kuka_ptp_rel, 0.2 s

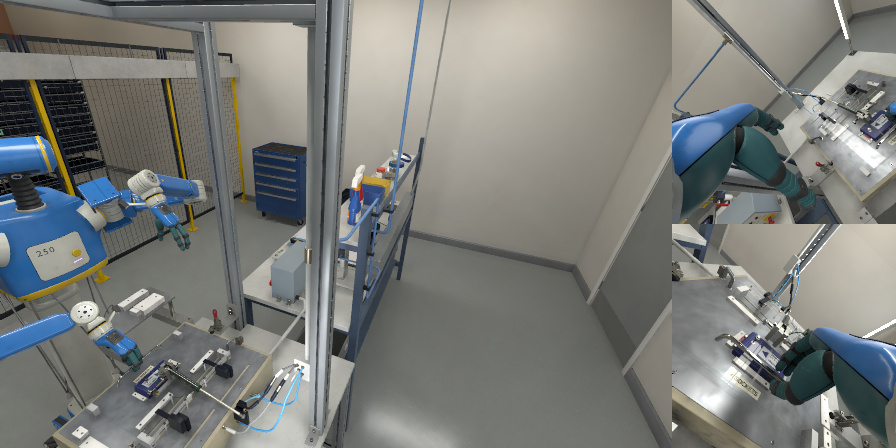R joints 48 45 -65 116 -159 77 -104, 546 -72 1025, 10 1 -99, 99 8 10, 16, tips 15 33 123, 21 63 124, 4 66 124. L joints 72 69 -33 123 75 -101 63, 508 179 1352, 0 0 -100, -100 0 0, 96, tips 15 12 123, 21 -106 124, 4 -106 125. Torso joints 781. Base. Camera 1418 -423 1930, -37 81 -45, 90 44 5

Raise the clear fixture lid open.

R: PTP_REL {A1 -0.58, A2 -0.53, A3 -0.34, A4 -1.10, A5 -0.87, A6 -0.87, A7 -0.04}
R: GRIP(25.6)
